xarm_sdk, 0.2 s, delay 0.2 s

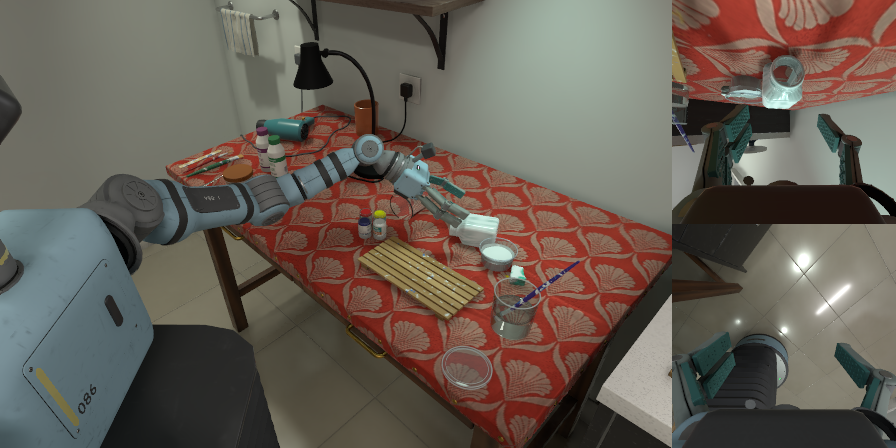R 553 -212 67, 0 0 -100, 0 -100 0, 120. L 582 522 92, 84 -12 -53, 15 99 0, 85. Camera 417 -304 651, -10 80 -59, 99 7 -7
right.set_servo_cartesian([552.6, -211.9, 66.9, 180.0, 0.1, 0.0])
right.set_gripper_position(850)
left.set_servo_cartesian([582.4, 522.2, 91.7, 180.0, 58.0, 171.6])
left.set_gripper_position(602)

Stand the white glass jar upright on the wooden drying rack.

right.set_servo_cartesian([552.6, -211.9, 66.9, 180.0, 0.0, 0.0])
left.set_servo_cartesian([594.3, 522.2, 71.7, 179.8, 58.0, 171.5])
